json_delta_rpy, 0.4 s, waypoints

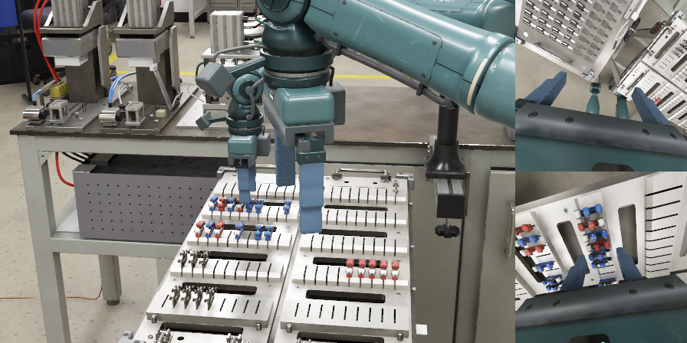R 490 -475 852, -1 1 -100, -33 -95 0, 50. L 531 174 1118, 0 0 -100, 0 -100 0, 110. Base. Camera 681 889 1432, -14 -92 -37, -99 16 -2

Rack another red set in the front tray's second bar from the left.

{"right": {"position": {"x": 13.0, "y": -1.3, "z": -20.4}, "rotation": {"roll": -0.3, "pitch": -0.3, "yaw": 0.1}}, "left": {"position": {"x": -0.1, "y": 0.0, "z": 0.0}}, "base": {"forward": -0.1, "left": -0.1, "turn_left": 0.0}}
